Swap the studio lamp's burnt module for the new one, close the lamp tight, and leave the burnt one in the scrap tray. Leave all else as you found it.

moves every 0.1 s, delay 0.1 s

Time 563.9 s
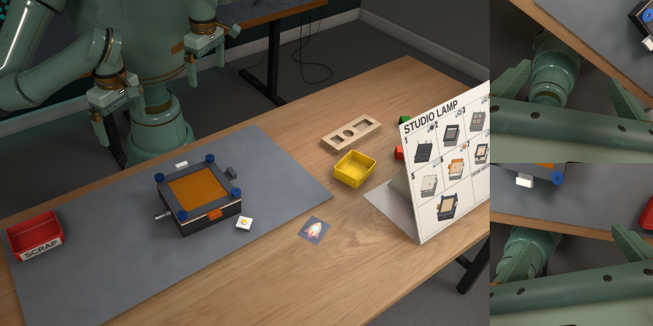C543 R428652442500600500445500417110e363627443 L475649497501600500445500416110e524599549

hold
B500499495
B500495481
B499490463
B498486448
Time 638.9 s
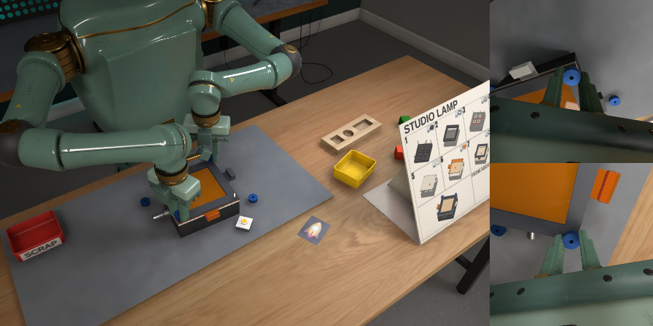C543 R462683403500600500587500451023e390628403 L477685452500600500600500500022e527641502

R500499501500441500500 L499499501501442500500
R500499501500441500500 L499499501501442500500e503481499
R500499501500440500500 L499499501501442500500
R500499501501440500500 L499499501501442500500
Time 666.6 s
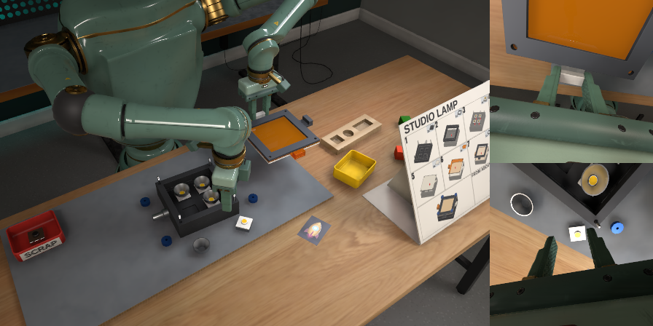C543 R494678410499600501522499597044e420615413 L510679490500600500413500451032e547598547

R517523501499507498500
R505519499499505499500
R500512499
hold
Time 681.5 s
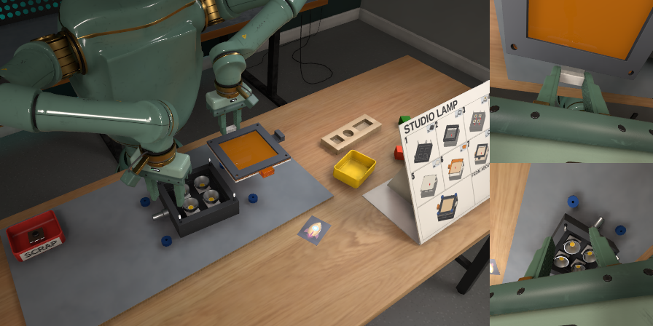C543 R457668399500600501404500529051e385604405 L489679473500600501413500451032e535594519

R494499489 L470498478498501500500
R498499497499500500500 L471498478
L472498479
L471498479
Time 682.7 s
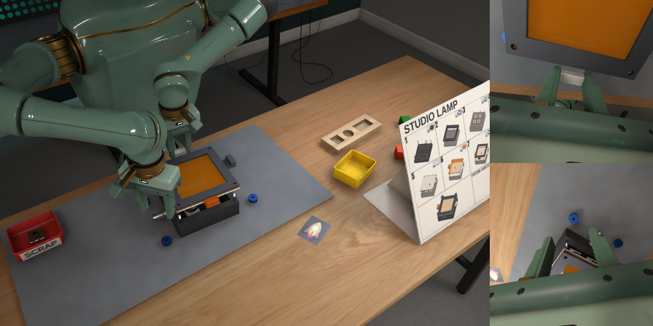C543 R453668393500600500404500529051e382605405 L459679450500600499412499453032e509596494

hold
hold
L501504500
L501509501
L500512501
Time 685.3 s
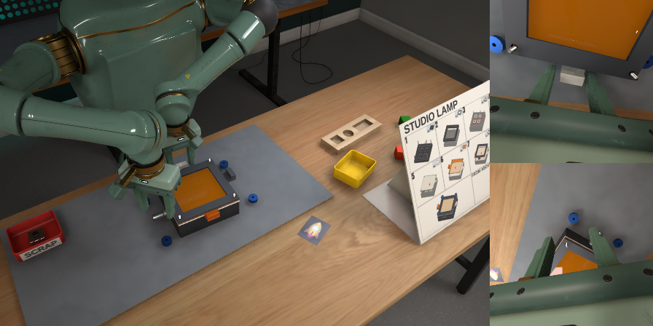C543 R453668393500600500404500529051e382605405 L459690450500600500412500453045e508603491

R500503501500495500500 L500495501
R500509502500487500500 L499487501
R500518503500475500500 L501477501500499500500
R499528505500461500500 L503466503500498500500
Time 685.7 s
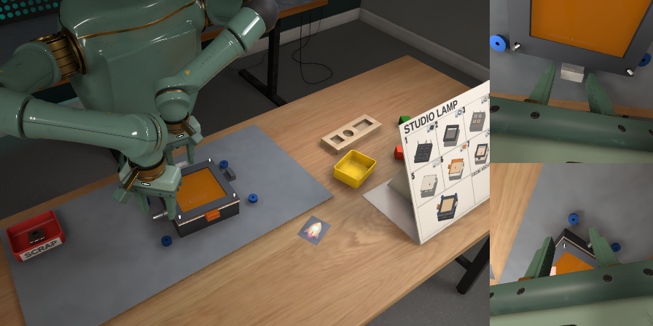C543 R454671393500600500401500517051e383605405 L459687450500600500412500453045e509602491

R499535506500453500500 L513466508500491500500
R499537506500450500500 L527475514500482500500
R500532505500456500500 L541487520500473500500
R500522503500468500500 L549495525501467500500
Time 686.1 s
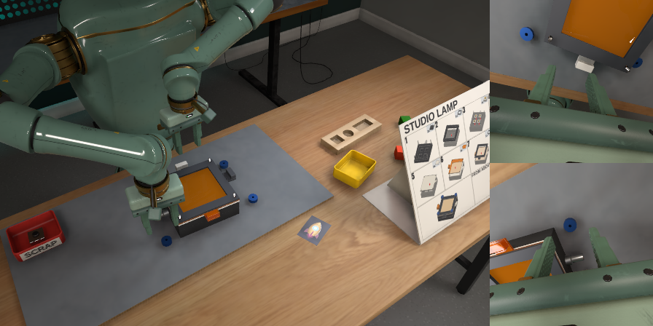C543 R453686395500600500413500451051e384611404 L467675454500600499422499437045e513592498

R500512502500481500500 L546504524501464500500e527490530
R500506502500491500500 L537514519501463500500
L524526512501463500500
L511534504500464500500
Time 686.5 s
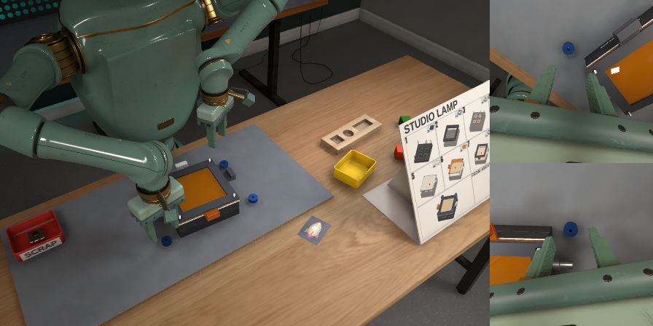C543 R454689395501600499427500432050e384613404 L484678463500600500464500407045e524587510

L503534501500469499500
L501526500500478499500
L500516500500487500500
hold
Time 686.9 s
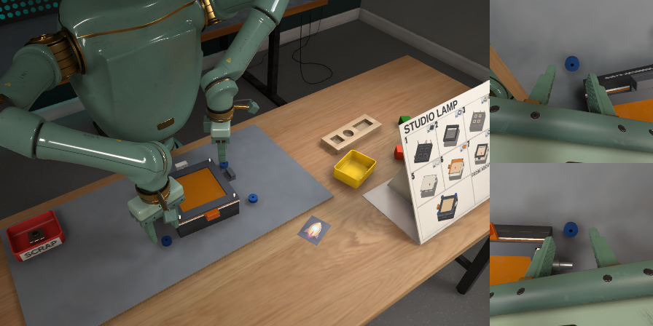C543 R454689395502600499427501432050e384613403 L485691463500600500503500400045e521590506

L501500500500499500500
hold
hold
R498506504501509502500 L501510500499500500500
R498507504501520503500 L501520500
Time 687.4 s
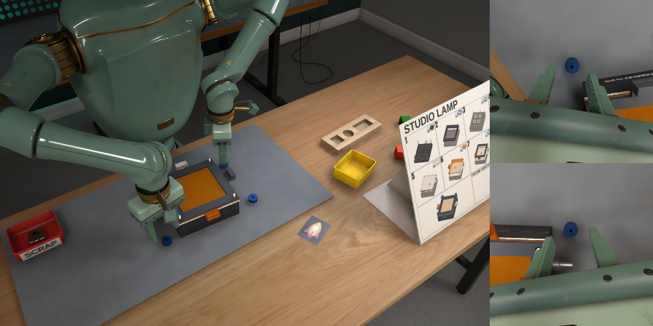C543 R454689395502600499427501432050e384613404 L485692463500600500506500400045e521590505

R499509503501533503500 L501522499
R500512502500543502500 L501518499
R500518500499544502500 L501511499
R501526498499538502500
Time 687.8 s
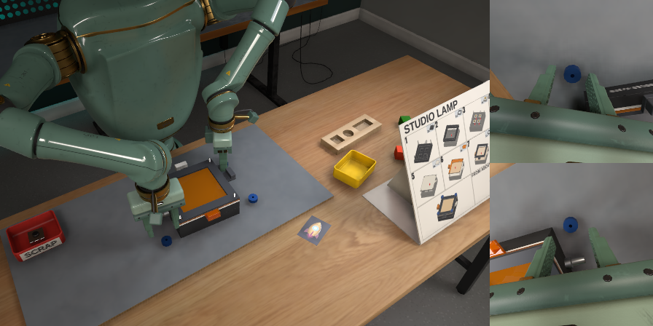C543 R453689397501600501406501466049e383614403 L485699464500600499506499400045e521595502

R501533495499525503500
R503502497500500501503
R502502498500501501503
R502503498499502501497
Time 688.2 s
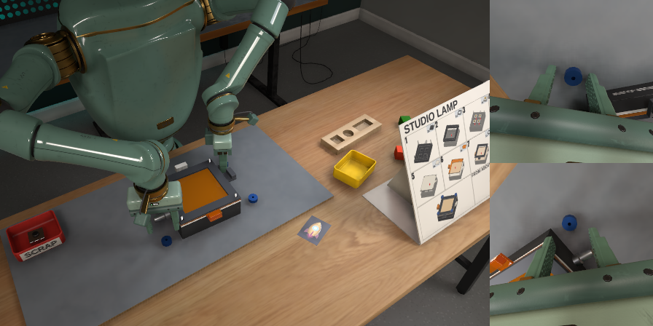C543 R453689398503600503401503485052e382616403 L485701464500600499506499400045e521596502

R500502500
R500502500
R500502500499503502486
R499502499497508504500
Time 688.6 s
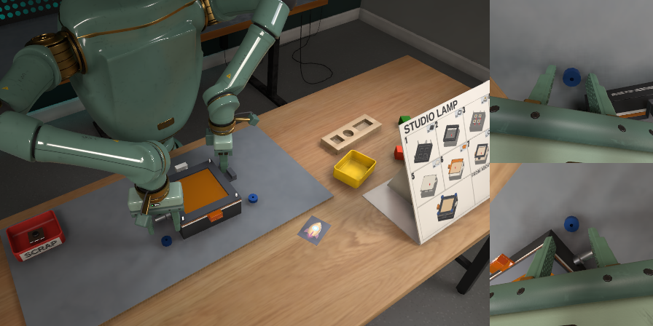C543 R454689397503600502401503486049e382615403 L486700463500600499506499400045e521596502

R499500498497515504500
R500498498498522502500
R500499498499525501500
R500500498499526500500
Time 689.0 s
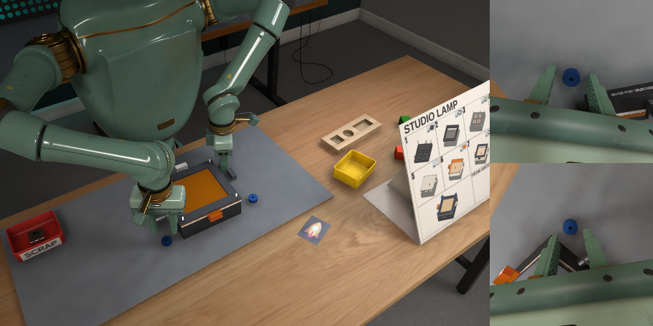C543 R454690397499600499400499505035e385615403 L486700463500600499506499400045e521596502

R500504499499521500500
R500509499500513500500
R500515500500507500500
R500519500
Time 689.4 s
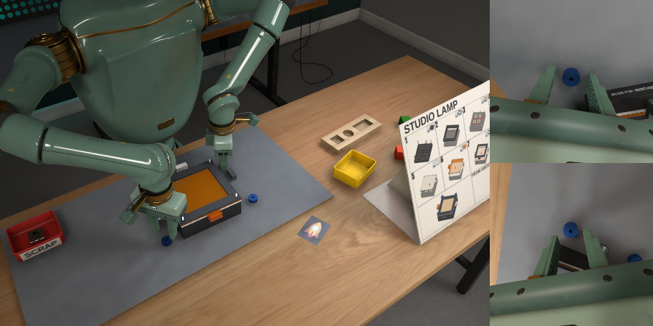C543 R453692396498600499406499535035e385617403 L486701463500600499506500400045e521596502

R499518500
R499514500
R500509501
R500504501
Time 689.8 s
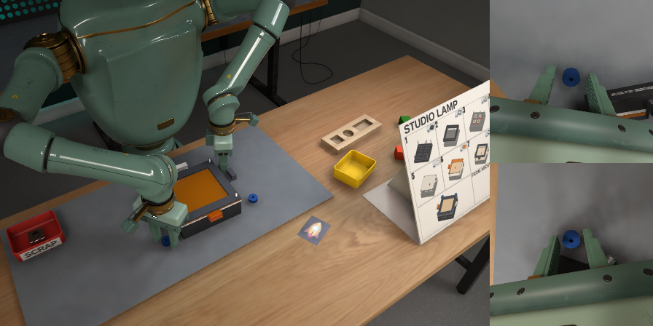C543 R453699396498600499407499537035e386621403 L486701463500600500506500400045e521596502

hold
hold
R500500500500500499465 L500500500500500500460
L500500500500500500460
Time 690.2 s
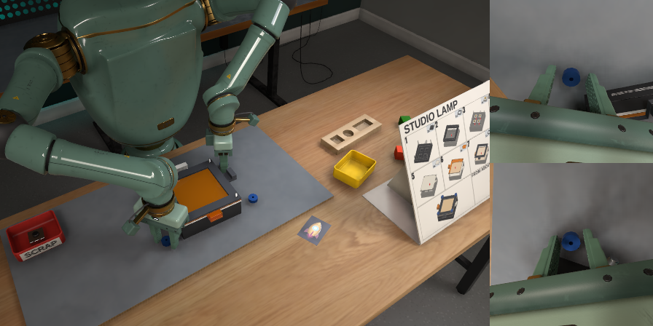C543 R453700396498600499407499537035e386622403 L486701463500600500506500400045e521596502

R499499501500500500500 L500500501500500500460
R499499501 L500500501500500500490
R500496500500497500500 L500496501500500500490
R501490500501490499500 L499489500501499500490
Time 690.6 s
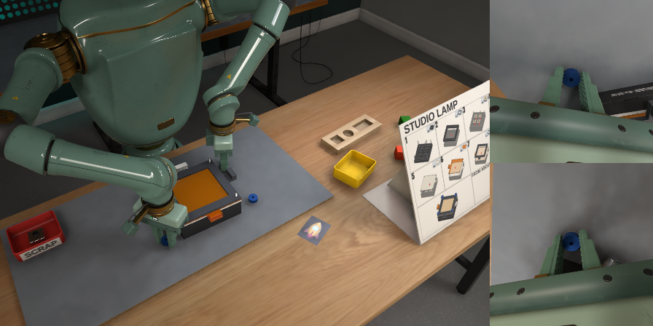C543 R453700396499600499407499537023e386622403 L486701463500600500506500400024e521596502

R500479501501480498500 L499478501501498500500
R500468501501469499500 L500467501500496500500
R500460501500461500500 L499459500500495500500
R501457502500457500500 L497458498500495500500
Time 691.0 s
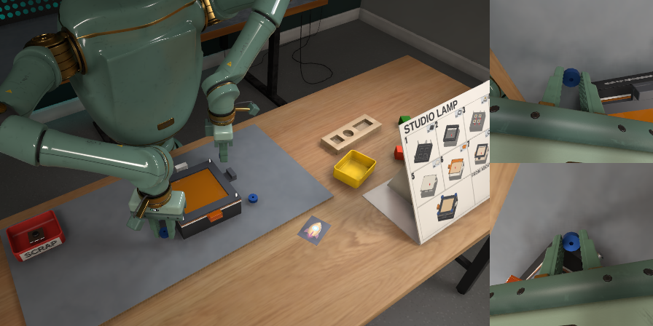C543 R454690396501600500400501502023e384617403 L486690463500600500510500400024e521590505

R506463504500457500500 L492464492501496500500
R516473509500457501500 L483476482501496500500
R523484512500462501500 L478487476500496500500
R523494512500472501500 L480496478500497500500
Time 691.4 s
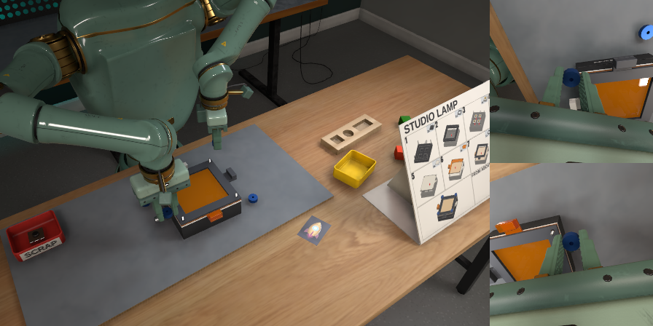C543 R458676399500600500417500444023e386608405 L481677458500600501516501401024e517583508

R517498509500482500500 L486498485500498500500
R508499505500492499500 L493499493
hold
hold
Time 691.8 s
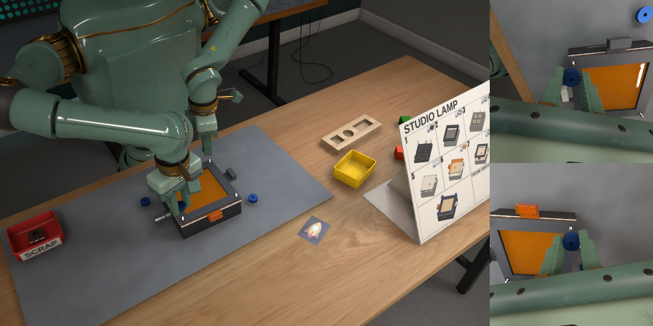C543 R464675401501600500432500427023e393606406 L477676452500600501519501402024e511584502

hold
R500500501
R500501501 L500501500
R500507501 L501506499
R500514501 L502512499499500500500
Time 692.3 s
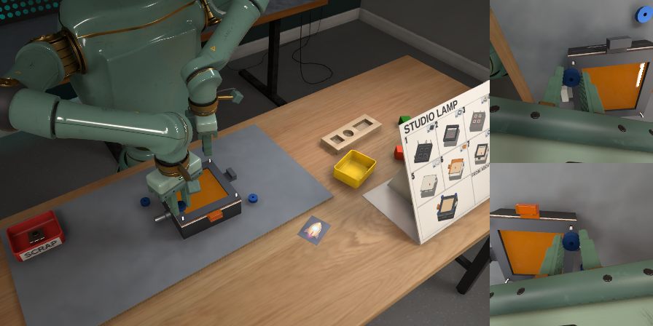C543 R464676402501600500432501427023e393606406 L477677452500600501519501402024e511584502

R500518500 L502515499
R500516500 L501515499
R499512501 L500512500
R499508501 L500508501
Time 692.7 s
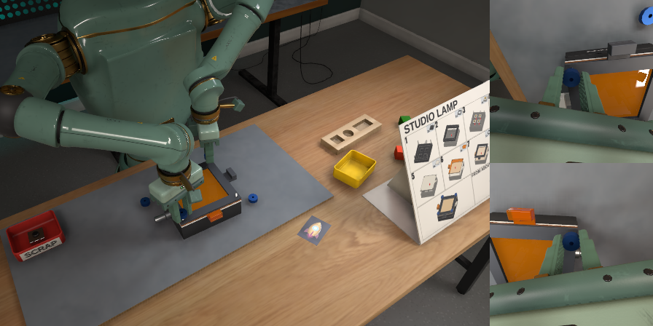C543 R464683402501600500432500427023e393610405 L477683451500600500519500402024e512587500

R500505500 L500509501
hold
hold
L500503501
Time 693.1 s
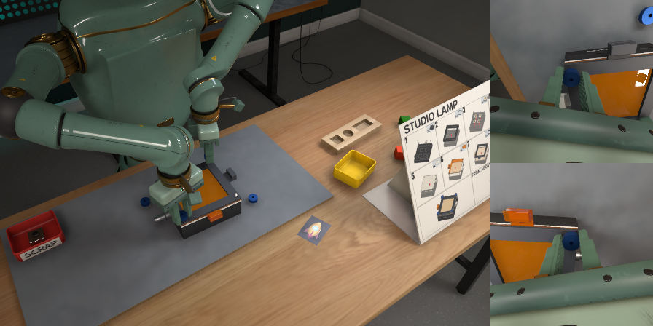C543 R464684402501600500432500427023e394611405 L477683451500600499519499402024e512587500

L500497501
L500492501
L500488501
L500491500
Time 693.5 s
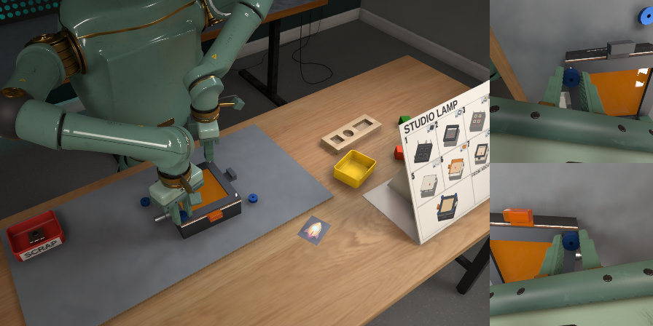C543 R464684402501600500431500427023e394611405 L477681452500600500519500402024e512586501

hold
hold
hold
L500505501
L500510501
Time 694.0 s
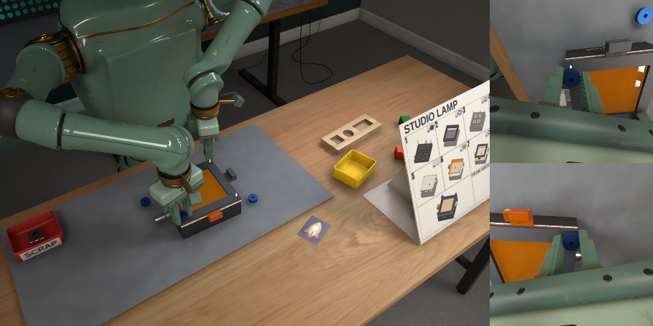C543 R464684402501600500431500427023e394611405 L477679452500600500519500402024e512585502

L499511500
L499509500
L500507500
L500508500
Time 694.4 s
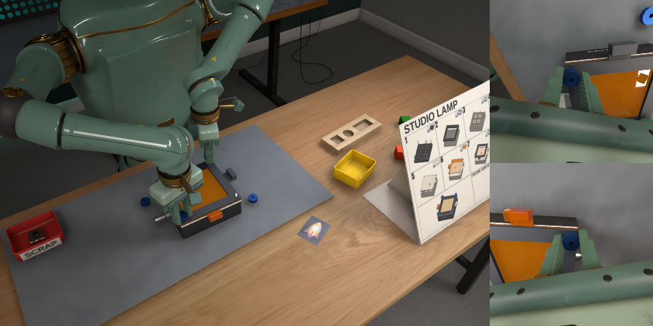C543 R464684402501600500431500427023e394611405 L477683452500600500519500402024e512587500

hold
hold
hold
R500500500500507500500 L500500499500507501500
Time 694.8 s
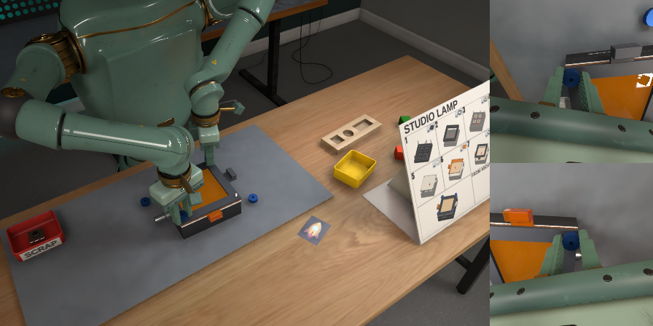C543 R464684402501600500431500427023e394611405 L477685452500600500519500402024e512588500

R500500500500518500500 L500500500500518501500
R500500500500536500500 L500500500500536500500
R500500500500551500500 L500500500499551500500
R500500500500559500500 L500500500499559501500
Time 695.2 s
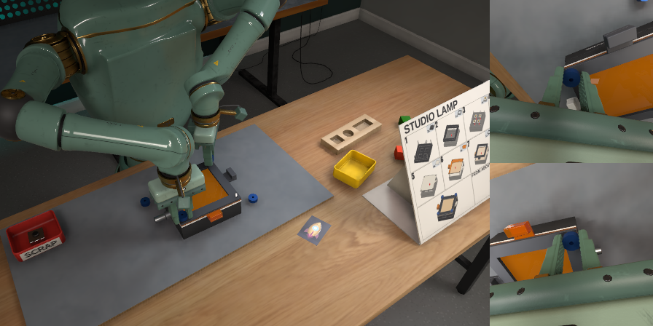C543 R464684402500600500410500457023e394612405 L477685452500600500482500402024e515591500

R500500500500561500500 L500500500500561501500
R500500500500560500500 L500499500499561500500
R500500500499560500500 L500499501499560500500
R500500500499561500500 L500499501499560501500
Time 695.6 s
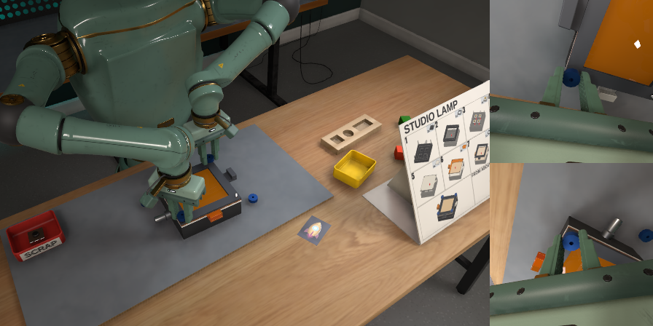C543 R464684402500600500410500543023e393614404 L477685452500600500412500452024e522601500

R500500500500561500500 L500499501500560501500
R500500500500561500500 L500499501500561501500
R500500500499561500500 L500499501499561501500
R500500500499560500500 L500499501499560501500
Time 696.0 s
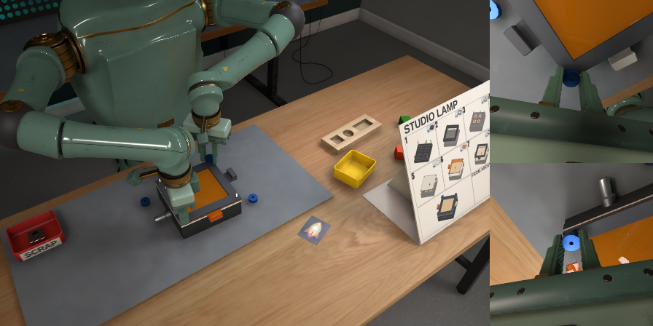C543 R464684402500600500476500597022e392617404 L477685452500600500407500538024e526611501

R500500500500561500500 L500500501499561501500
R500500500500561500500 L500500501500561500500
R500500500499561500500 L500499501500561500500
R500500500499561500500 L500500501499561500500
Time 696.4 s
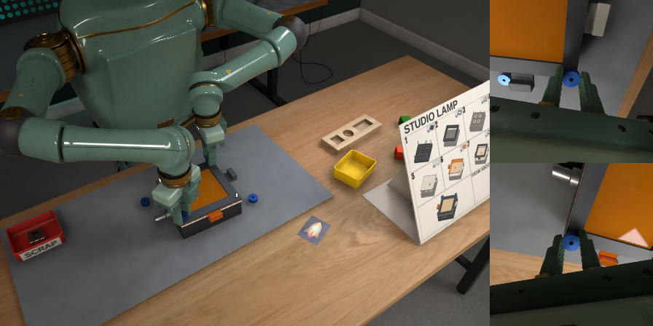C543 R464684402500600500560500580022e392621403 L477685452500600500470500595024e528621501

R500500500499562500500 L500500501499562501500
R500500500499561500500e500506500 L500500501499561501500
R500500500500560500500 L500500501499560500500
R500500500499561500500 L500500501499561500500
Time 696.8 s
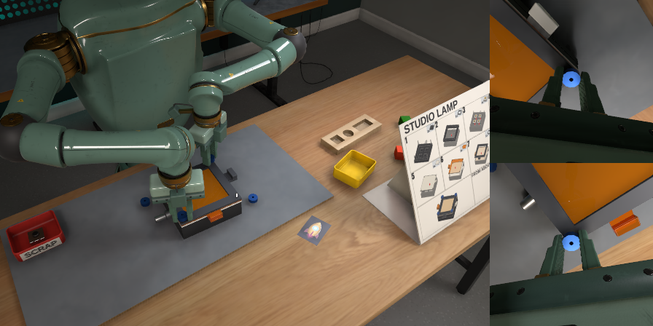C543 R464684402500600500600500504022e392624403 L477685452500600500556500583024e529629502

R500500500499561500500 L500500501499561501500
R500499500500560500500 L500500501499560501500
R500499500500561500500 L500500501499561501500
R500499500500561500500 L500500501499561501500
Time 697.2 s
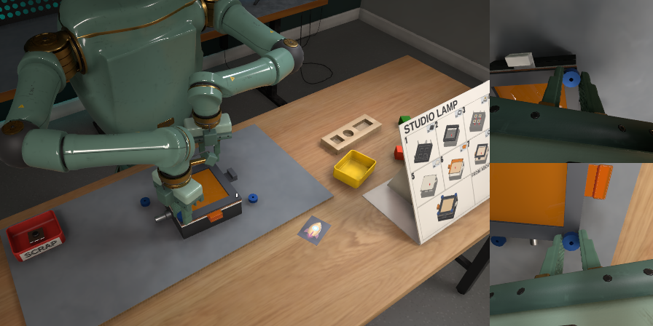C543 R464685402500600500566500425022e391628403 L478685452500600501600500510024e528637502

R500499500500557500500 L499500501499557501500
R500499500500537500500 L499500501499537501500
hold
L499500502500502501500
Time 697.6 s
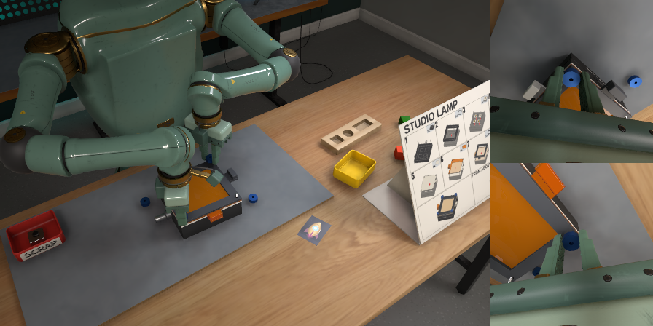C543 R464685402500600500507500400022e391632404 L478685452501600500585499447023e526644502

hold
hold
R500499500500492500515 L499500501501492501514
R500499500500482500500 L499500501501481501500e501497500
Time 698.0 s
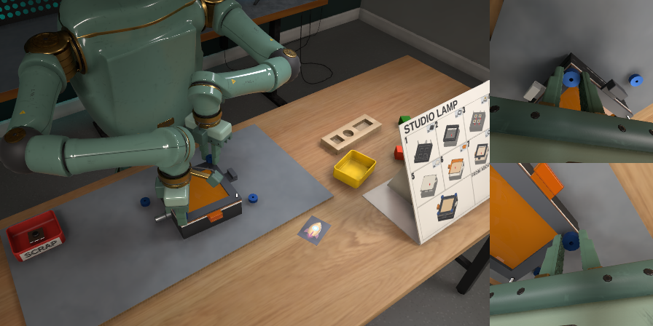C543 R464685402500600500508500400022e391632404 L478685452500600500585499447026e526644503

R500499500500464500500 L499499501501463500500
R500499501500448500500 L499499501501448500500
R499499501500440500500 L500499501500440500500e505480499
R500499501500438500500 L500499500500439500500
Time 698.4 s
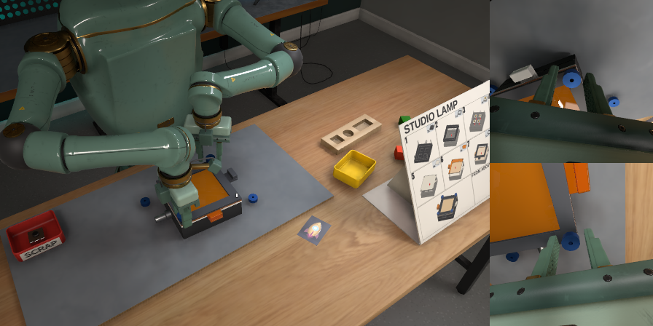C543 R464685402500600500561500421037e391630403 L477685452500600500600500503037e527640502

R500500501500439500500 L499499500501439500500
R500499501500439500500 L499499500501439500500
R499499501500439500500 L499499501501439500500e501481499
R499499500500438500500 L500499501501438500500
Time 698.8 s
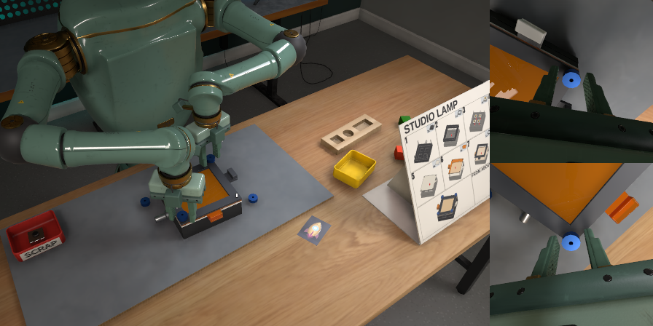C543 R464684402500600500600500497037e392625403 L477685452500600500561500579037e529631502

R500499500500439500500 L500499501501439500500
R500499500500439500500 L500499500501439499500
R499499501500440500500 L499499500501440499500
R499499501500440500500 L499499500501440500500
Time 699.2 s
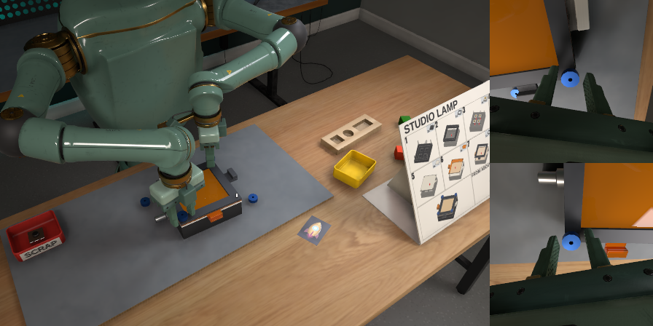C543 R464684402500600500565500576037e392621403 L478685452500600500476500597037e529622502

R499499501500439500500 L500499501500440500500e497482500
R500499500500438500500 L500500501500439500500
R500499500500440500500 L499500501501439500500
R500499500501440500500 L499499500501439500500
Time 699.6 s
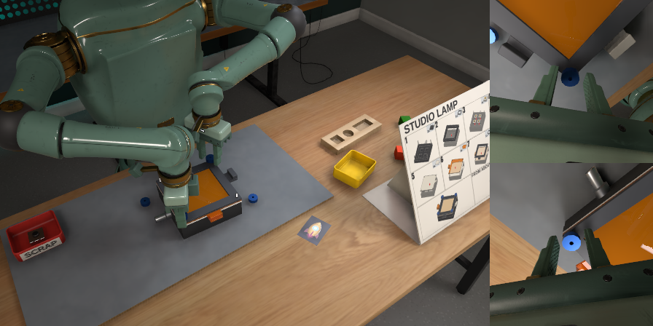C543 R464684402500600500482501598037e392617404 L477685452500600500410500543037e527613501

R500499501501439500500 L500499500500440500500
R500499501500439500500 L500499500500440500500
R499499501500440500500 L499499501500440500500
R499499500500439500500 L499499500501439500500
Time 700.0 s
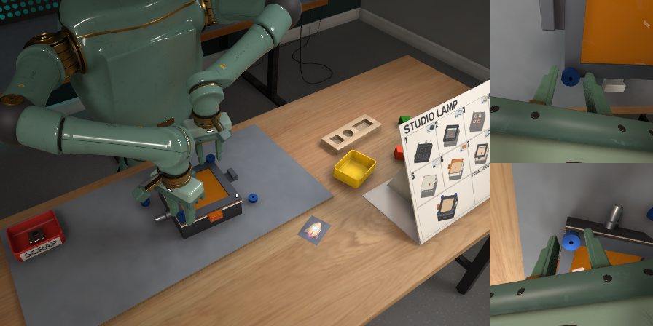C543 R464684402500600500413500548037e393614404 L478685452500600500409500458037e523604501

R499499500500439500500 L499499500501438500500
R500499500500439500500 L500499500500439500500
R500499501500439500500 L500499501500440500500
R500499501500443500500 L499500501500444500500
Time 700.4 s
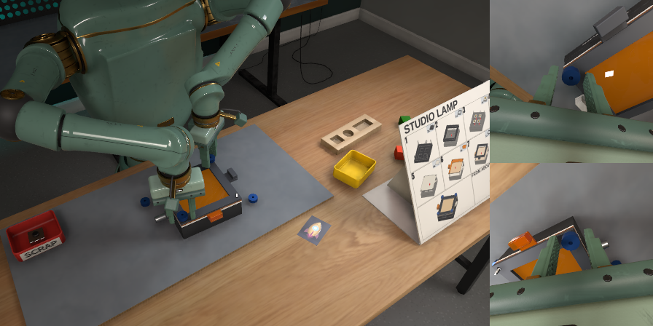C543 R464684402500600500408500462037e393612405 L477685452500600500476500403037e517594500

R499500501500464500500 L500500500500464500500
L500499500
R500499500
hold
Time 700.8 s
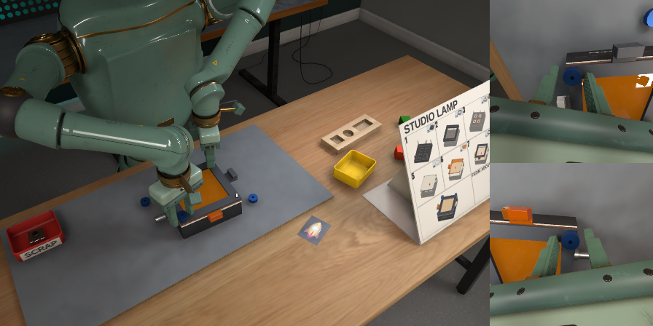C543 R464684402501600500432500427037e393611405 L477685452500600500519500402037e512589500

hold
hold
L499500501
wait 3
R500500501500507500463 L499499501500507500463
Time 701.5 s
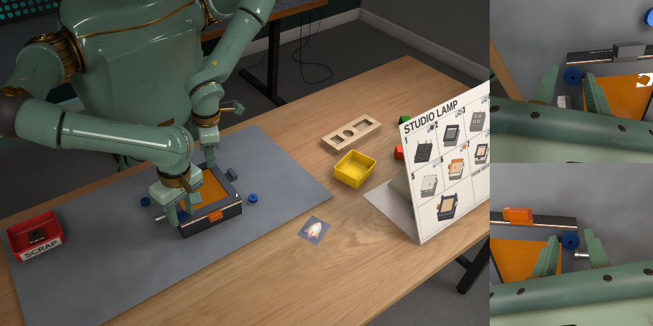C543 R464684402501600500432500427037e394610405 L477685452500600500519500402037e512589500

R500500501500518500500 L500499501500518500500
R500499500500536500500 L500500501500536500500
R499499500500552500500 L500500501500552500500
R499499500500559500500 L500500501500559500500
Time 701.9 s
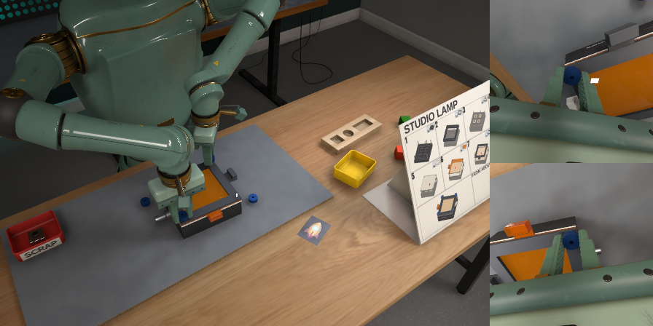C543 R464684402501600500410501457022e393611405 L477685452500600500482500402022e515591500

R499499500500561500500 L500500500499561500500
R499499500500561500500 L500500500499561501500
R500499500500560500500 L500500499499560501500
R500499500500561500500 L499500499499561501500
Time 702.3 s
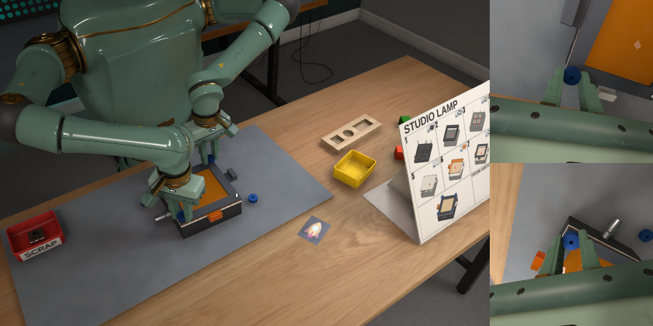C543 R464684402501600500410500543022e393614404 L478685452500600500412500452022e522601500

R500499500500561500500 L499499499499561501500
R499499501500561500500 L499499499499561501500
R499499501500561500500 L498499499499561501500
R499499501500560500500 L498500499499561501500
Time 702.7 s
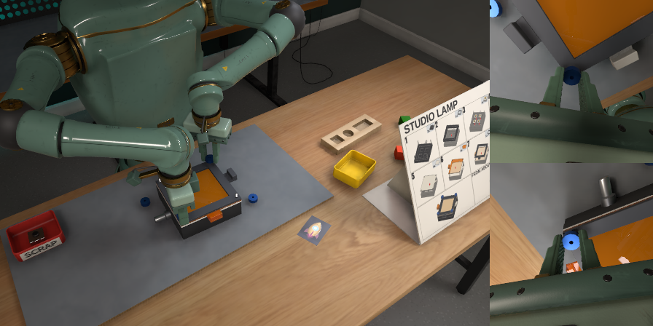C543 R464684402500600500476500597022e392617404 L478685452501600500407501537022e526611501

R499499501500561500500 L498500500499561502500
R500499501500561500500 L498499500499561502500
R500499501500562500500 L498499500500561501500
R500499501500560500500 L498500501500561501500
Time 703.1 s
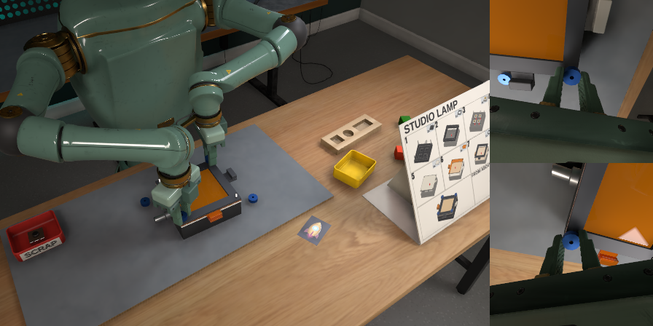C543 R464684402500600500560500580022e392620403 L478685452500600500470500596022e528620501

R499499501500561500500 L498500501499561501500
R499499501500562500500 L498500501499561501500
R500499501500561500500 L498500502500561501500
R500499501500561500500 L499500502500562501500
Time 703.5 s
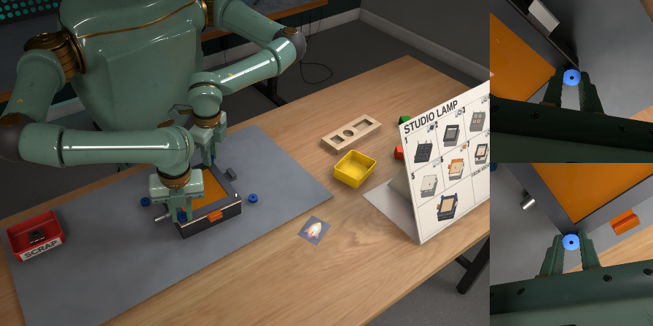C543 R464684402500600500600500504022e391624403 L478685451501600500555500583022e529629502

R500499501500560500500 L499500502500561501500
R500499501500561500500 L500500503500562501500
R500499500500561500500 L500500503500561502500
R500499500500561500500 L500500502500560502500e496525502
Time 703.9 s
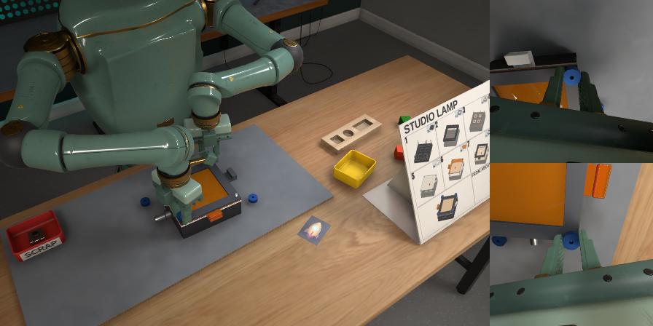C543 R464684402500600500567500425022e391628403 L477685451501600500600499510022e528637502

R500499499499557500500e500506500 L500500502500557501500
R500499499500536500500 L500500502500536501500
R500499499500514500500 L500500502500514501500
hold
